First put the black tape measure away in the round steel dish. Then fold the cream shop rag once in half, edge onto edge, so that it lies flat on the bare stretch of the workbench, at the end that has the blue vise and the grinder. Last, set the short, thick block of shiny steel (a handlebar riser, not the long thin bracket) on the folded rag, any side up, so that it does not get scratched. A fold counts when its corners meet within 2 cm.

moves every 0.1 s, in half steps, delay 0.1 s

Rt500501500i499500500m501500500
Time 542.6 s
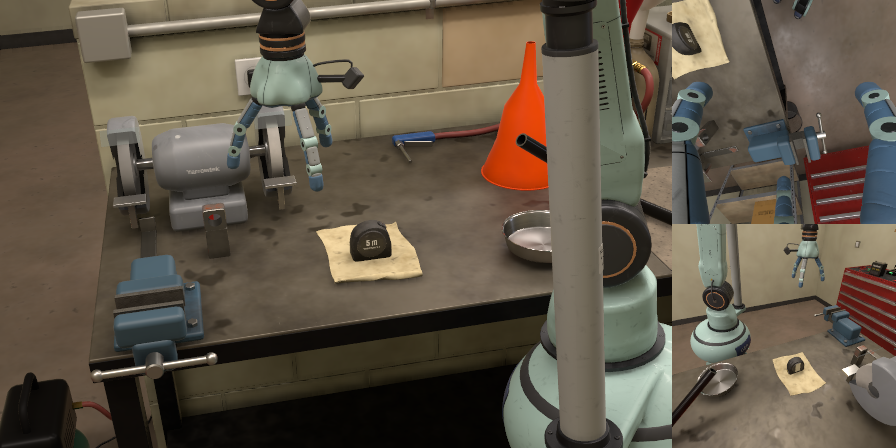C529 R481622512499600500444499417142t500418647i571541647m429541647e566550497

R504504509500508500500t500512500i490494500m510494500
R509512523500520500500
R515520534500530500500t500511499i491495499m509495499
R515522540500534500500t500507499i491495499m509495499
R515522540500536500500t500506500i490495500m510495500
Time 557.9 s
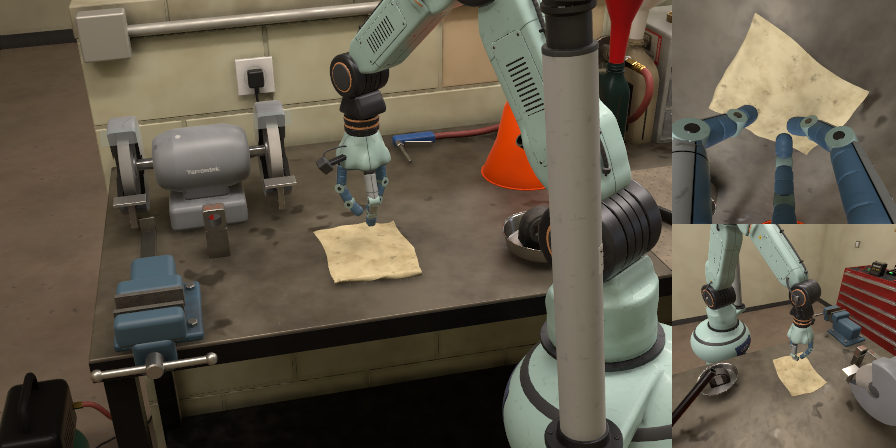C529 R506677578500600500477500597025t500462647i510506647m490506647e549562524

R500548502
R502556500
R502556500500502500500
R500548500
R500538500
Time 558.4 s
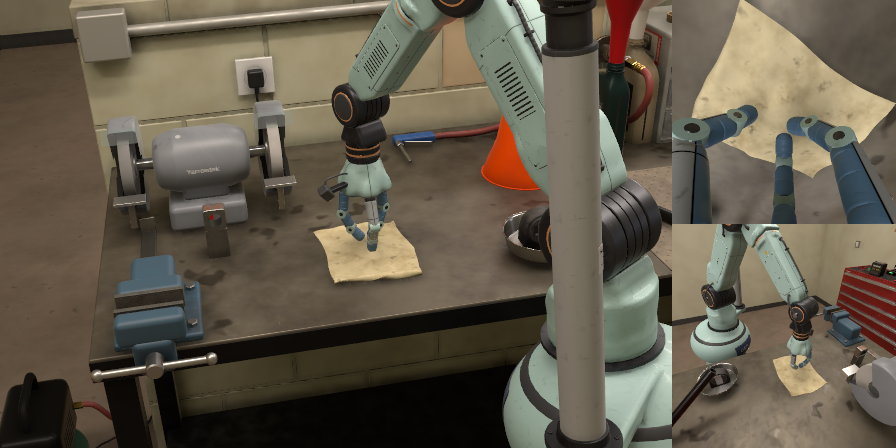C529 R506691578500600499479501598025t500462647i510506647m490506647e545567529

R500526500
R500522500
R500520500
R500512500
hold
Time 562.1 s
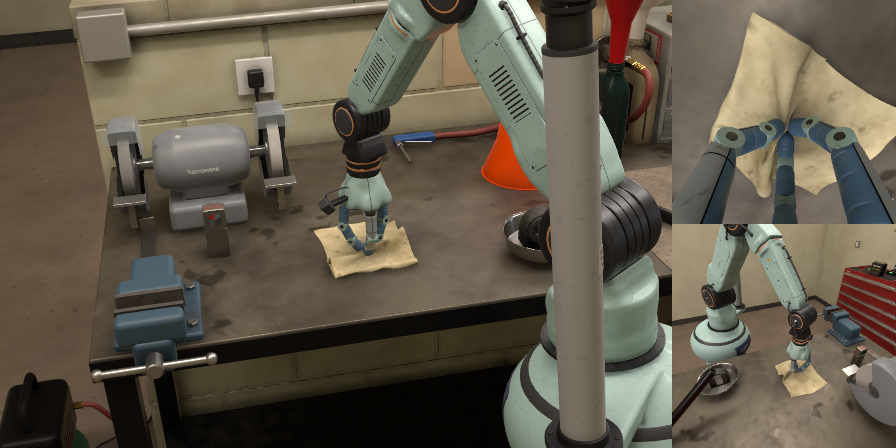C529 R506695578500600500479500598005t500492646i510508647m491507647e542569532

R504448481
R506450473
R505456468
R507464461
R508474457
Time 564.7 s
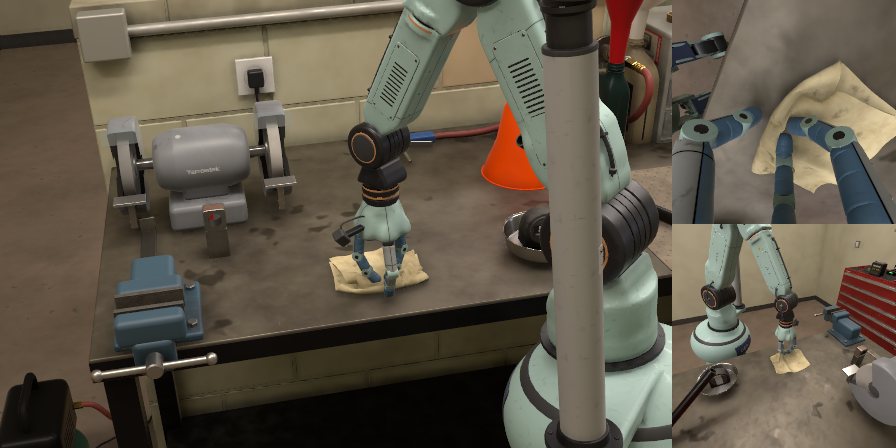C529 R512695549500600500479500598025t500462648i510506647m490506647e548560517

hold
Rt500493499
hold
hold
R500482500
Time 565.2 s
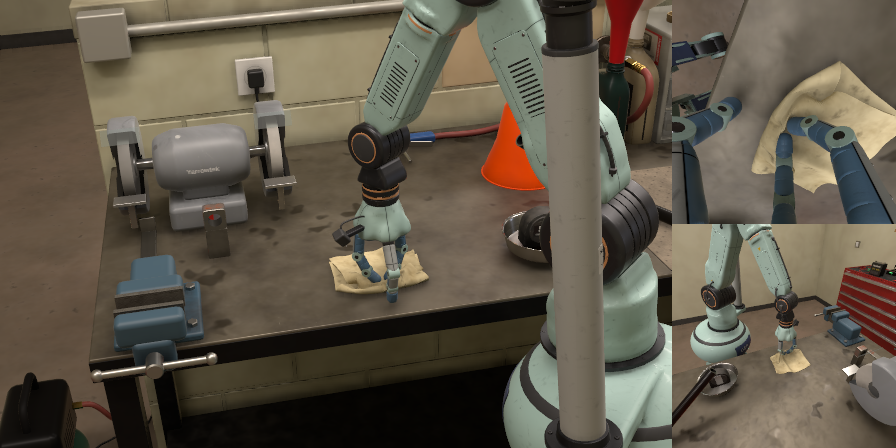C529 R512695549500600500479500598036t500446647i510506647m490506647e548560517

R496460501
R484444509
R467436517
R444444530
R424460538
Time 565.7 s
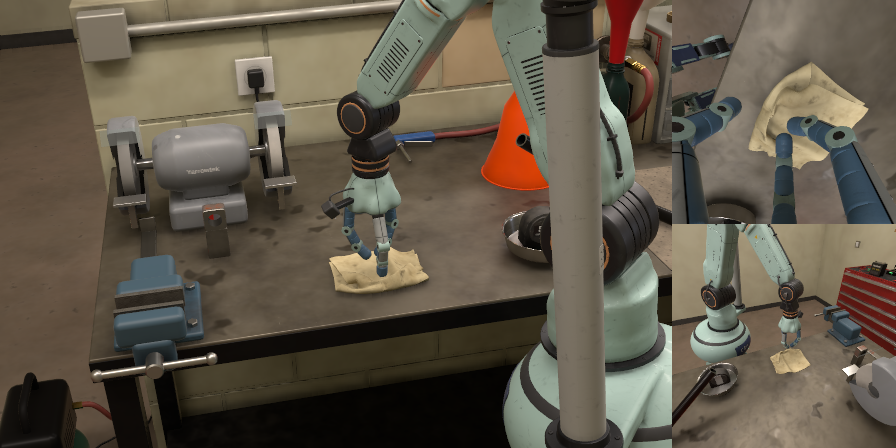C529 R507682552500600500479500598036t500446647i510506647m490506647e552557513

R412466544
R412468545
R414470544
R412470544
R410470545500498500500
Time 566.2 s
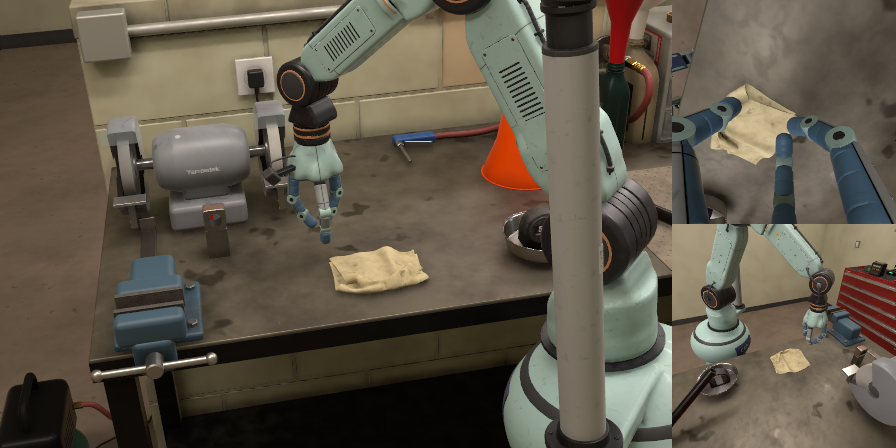C529 R483672563500600500479500598036t500446647i510506647m490506647e543562518

R412474544
R412478545
R411484547502500502500
R409492547
R407498547
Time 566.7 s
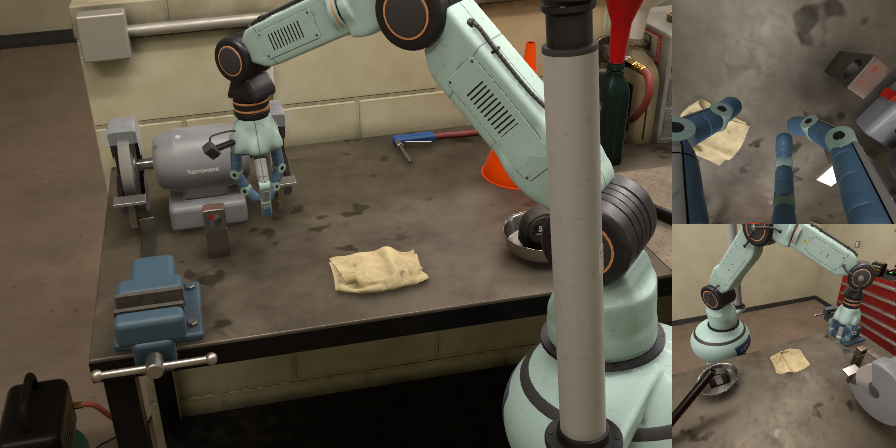C529 R458666575501600499478501597036t500446647i510506647m490506647e528576527

R412502545
R419504541
R440504529
R461504520
R481502510
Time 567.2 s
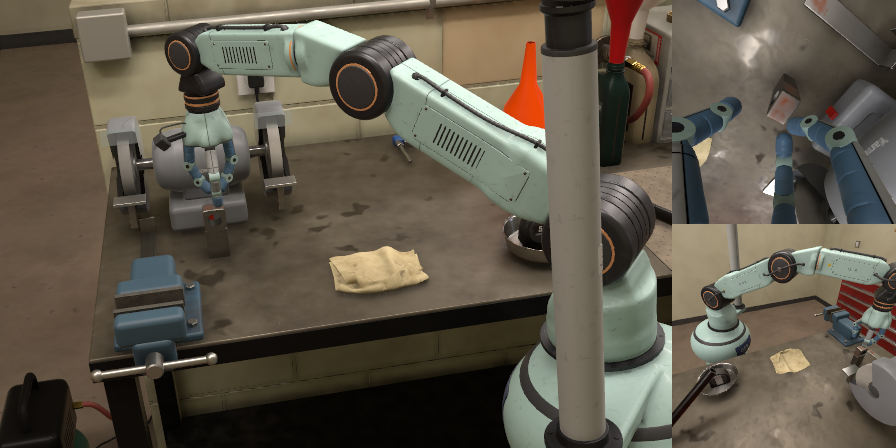C529 R438666585500600499478501597036t500446647i510506647m490506647e511603536

hold
R498498502
R500500502500498500500
hold
R500500500
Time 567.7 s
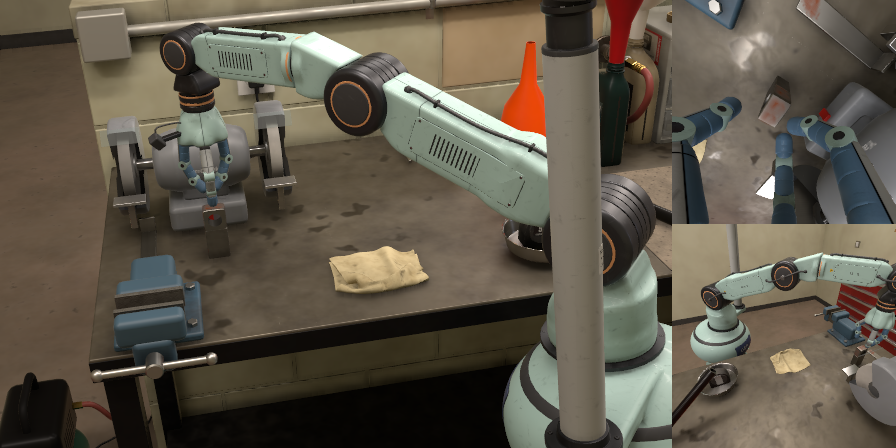C529 R437666586500600500477500597036t500446647i510506647m490506647e509610538

hold
R500504500
R500520502500502500500
R502538502
R501554504500504500500
R501560504
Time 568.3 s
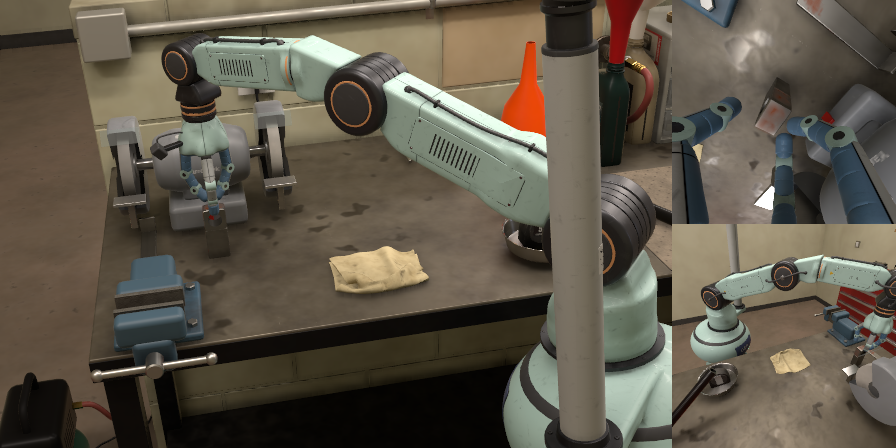C529 R437672586500600500478500598036t500446647i510506647m490506647e509610538

R502556500502504500500
R501542496
R502528492
R502522490
Ri500499500
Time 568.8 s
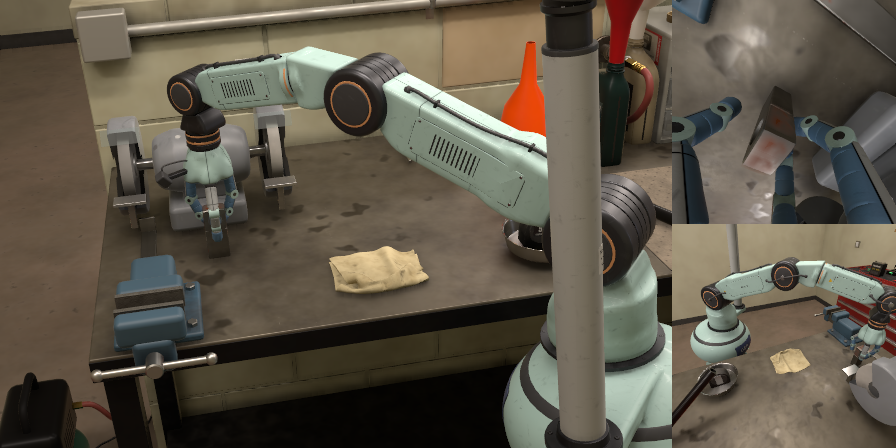C529 R437684585500600500481500598036t500446647i510507647m490507647e509610538

Ri501498499m499498499
R500500500i501497499
Ri501497499m499497499
Rt500511500m499498500
Rt500523501m499499501
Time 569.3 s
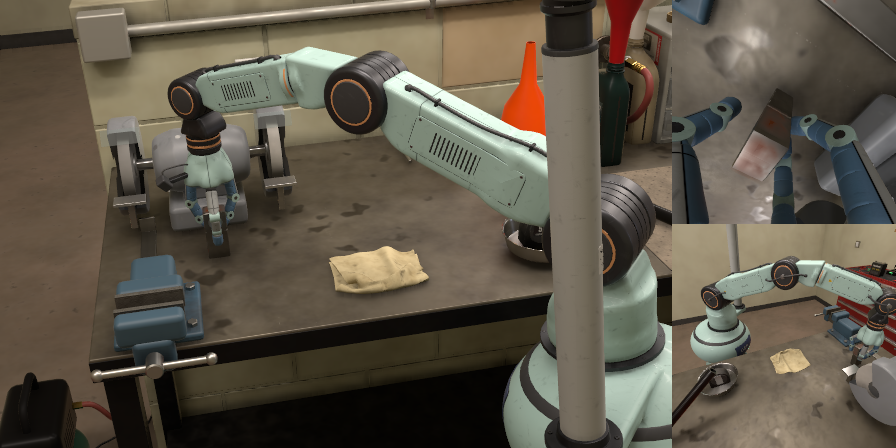C529 R437685585500600500480500598035t500446647i510505646m489505646e509609537

Rt500520502i500500501m500501501
Rt500523499i500502502m501502502
Rt500525495i499503502m502503501
Rt500525494i499502501m503502500
Rt500525493i499496499m503497498
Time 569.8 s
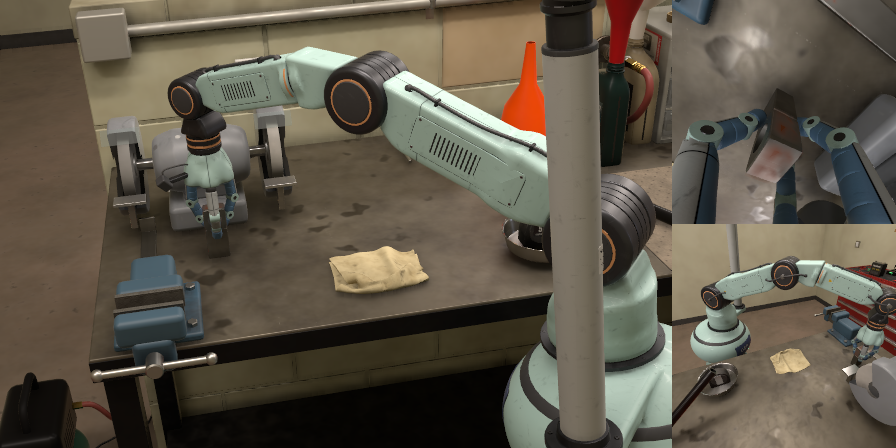C529 R437685585500600500480500598022t500474648i510511649m489511649e509609537

Rt500524492i498489496m503489495
Rt500525491i499481494m502481494
Rt500526489i498479493m503479493
hold
hold
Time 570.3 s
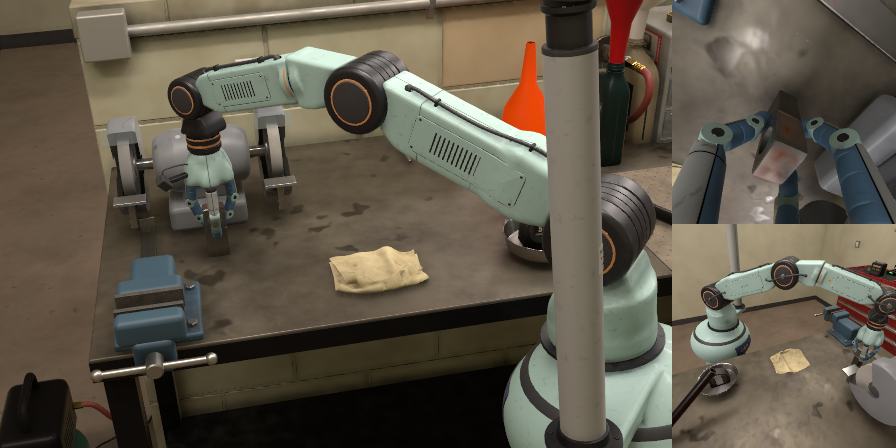C529 R437685585500600500480500598021t500478649i511513648m489513648e509609537

R500482500500500500500i499492499m500492499
R504460499i498486497m501485497
R524444493i497479495m502480495
R547440484i493477492m506477492
R573458476i490475489m509476490
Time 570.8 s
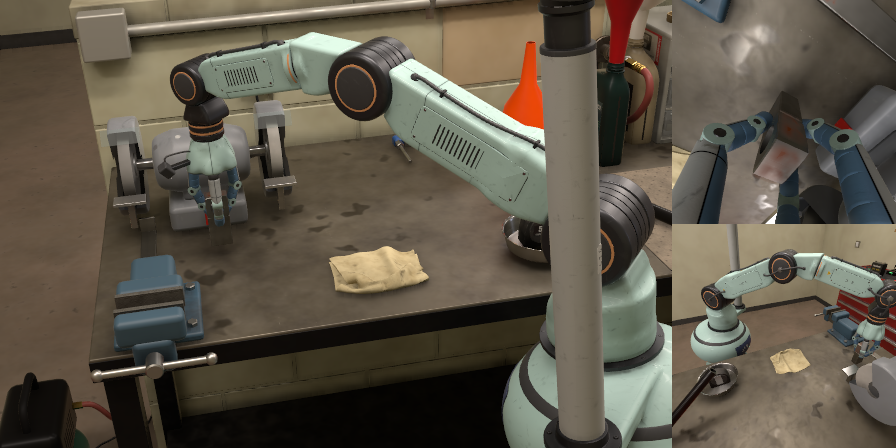C529 R441677584500600500480500598022t500479650i511514649m489514648e511604536

R593480468i489475488m511475488
R600492465i489475488
R600494467
R600496467
R600496465
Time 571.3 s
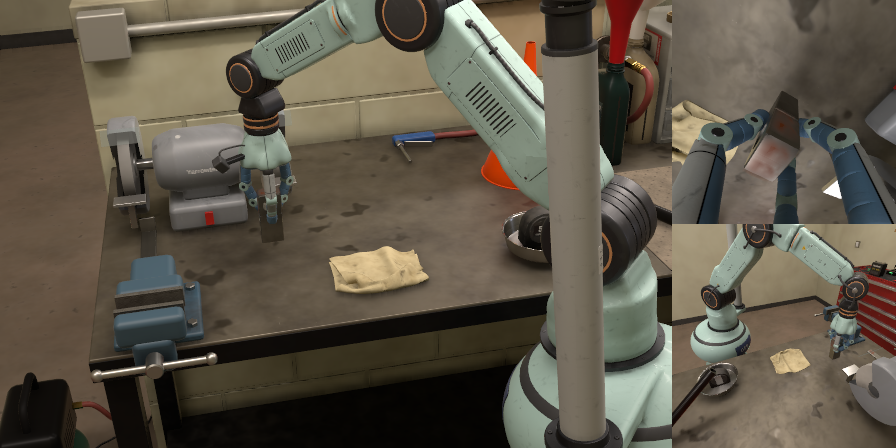C529 R466674576499600501481499598020t500475651i510511648m490511648e528577529

R602494466
R600494467
R600494467
R600496467
R593500470
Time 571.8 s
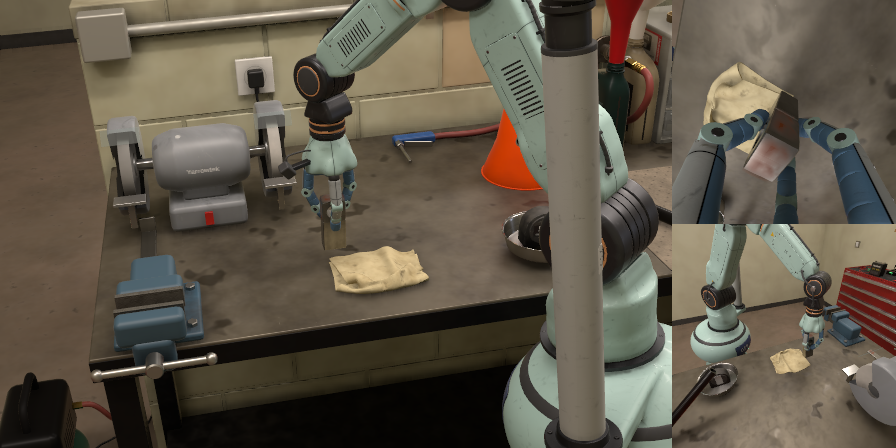C529 R494674567499600501481499598020t500475651i510510648m490510648e545562520

R580506473
R551518483
R520524492498500500500
R504518499
hold
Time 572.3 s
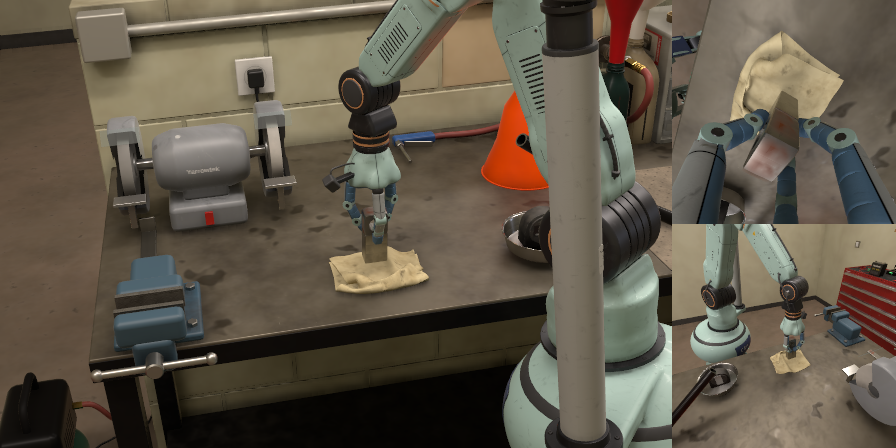C529 R509679563499600500481500598020t500475651i510510648m490510648e553557516

hold
hold
R500508500
R500520500
R500524498
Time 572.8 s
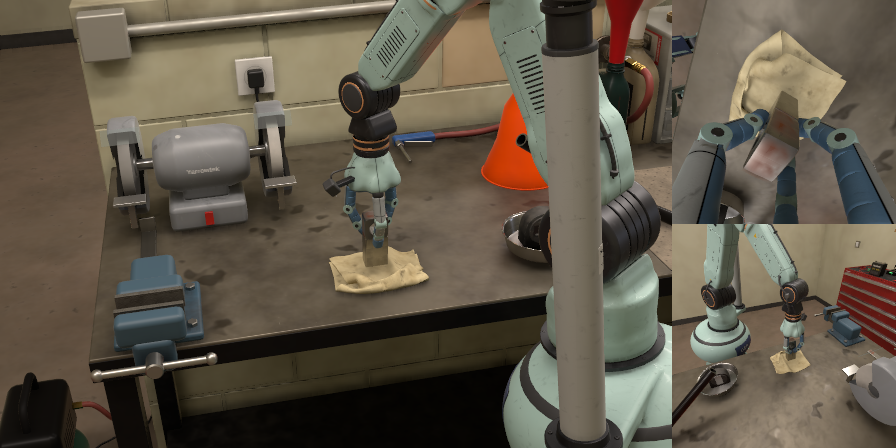C529 R509681563500600500481500598020t500475651i510510648m490510648e552558517

R500520498
R500510500
hold
hold
Rt500511495i510506500m490506500
Rt500479500i509505499m491505499
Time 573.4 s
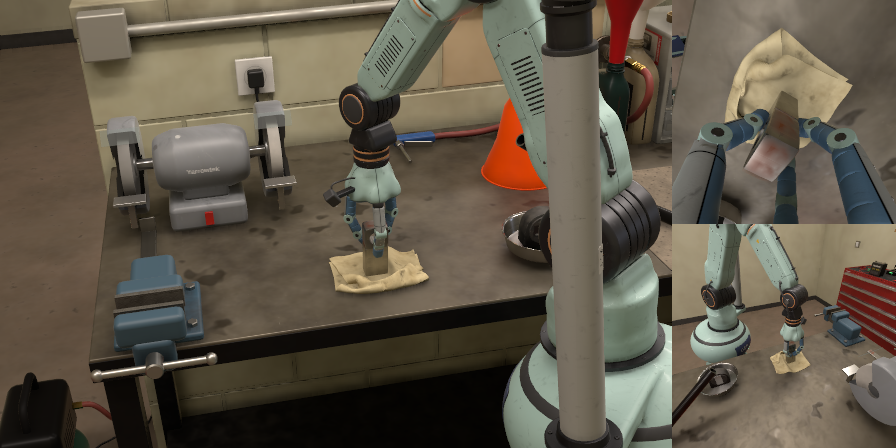C529 R509685563500600500481500598020t500475651i510510648m490510648e550559519

Ri509505499m491505499
Rt500478500i510503498m490503498
R500504498t500478497i513505500m487505500
Rt500483496i510503501m490503501
Rt500491497i506501501m494501501
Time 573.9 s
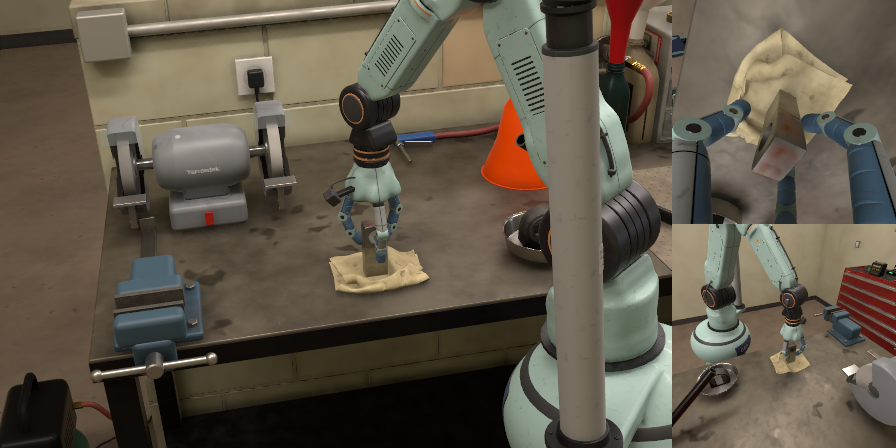C529 R509685563500600500481500598054t500451650i523517646m477517646e550559519

Rt500501498i502499500
Rm499499500
Rt500503500i501499500
Rt500502500
hold
R500496500t500505500i514508500m486507500
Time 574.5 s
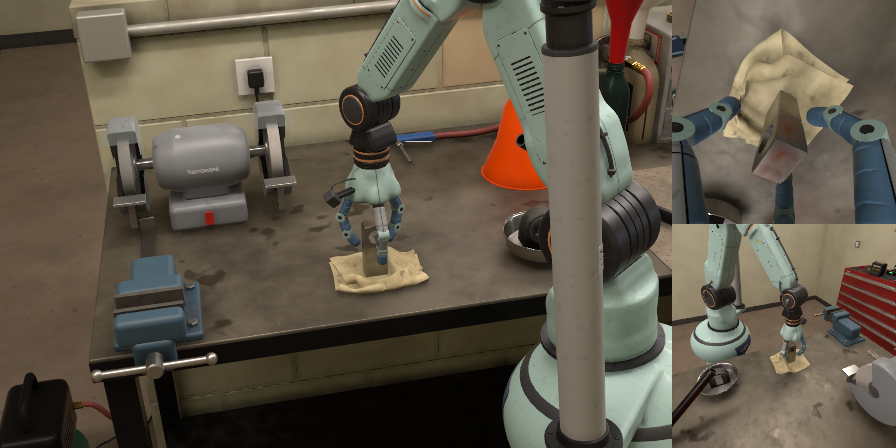C529 R509685563500600500481500598066t500445647i529517647m471518647e550560519

R500482502t500497500i521512500m479512500
R500462502
R500438502m489506499
R500422502
R499416504t500499500
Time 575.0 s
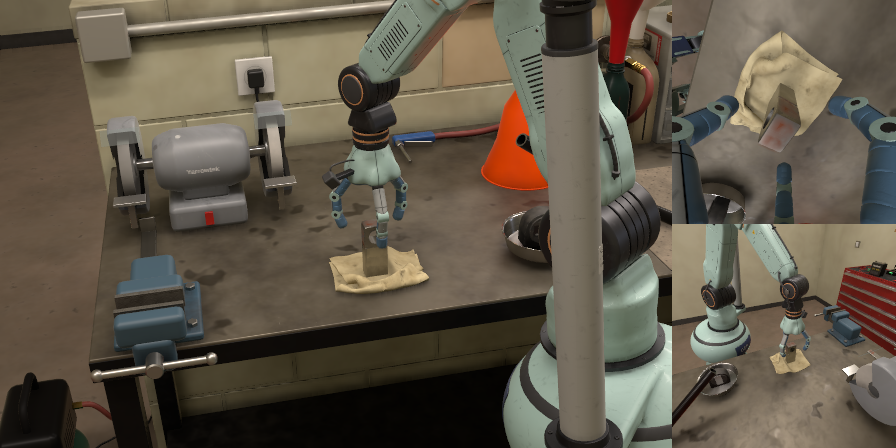C529 R509674563499600500481500598098t500443647i549529647m451529647e554557515

R499422504
R500440502
R500460502
R500480502
hold
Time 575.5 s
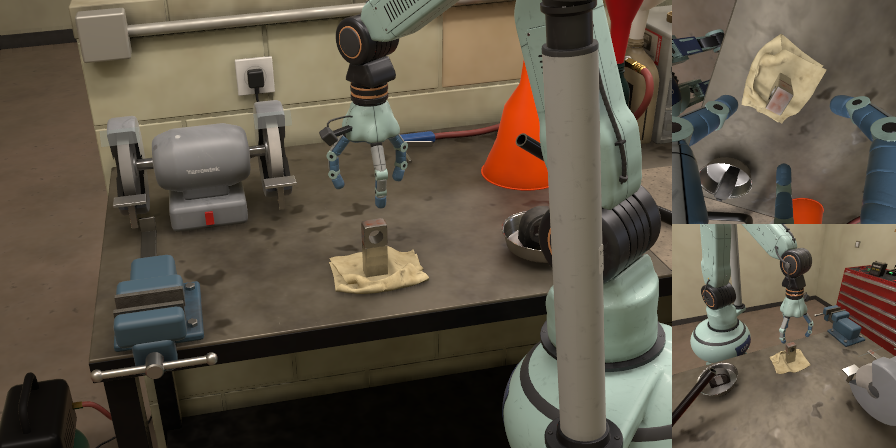C529 R509658563499600500481500598099t500442647i550529647m450529646e561553508

hold
hold
hold
hold
hold
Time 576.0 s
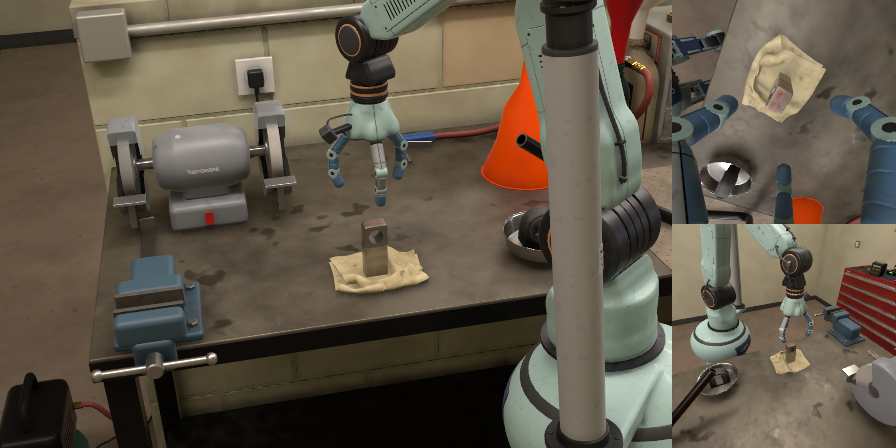C529 R509657564500600500481500598099t500442647i550529647m450529646e561553508

hold
hold
hold
hold
hold
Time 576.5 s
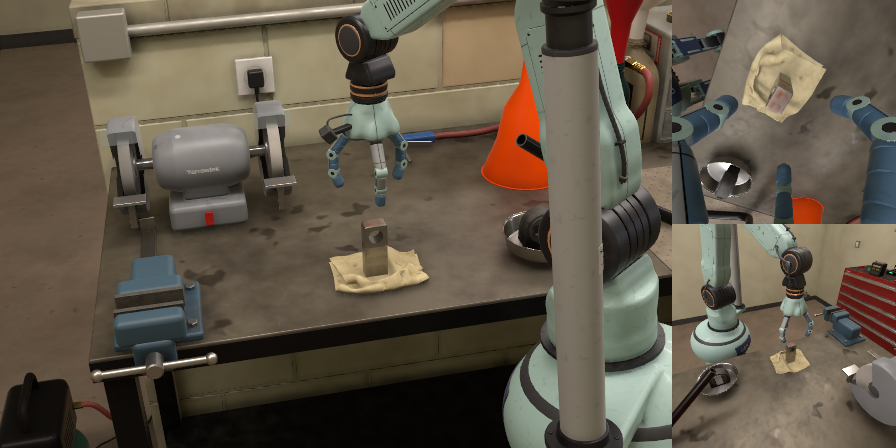C529 R509657564500600500481500598099t500442647i550529647m450529646e561553508

done
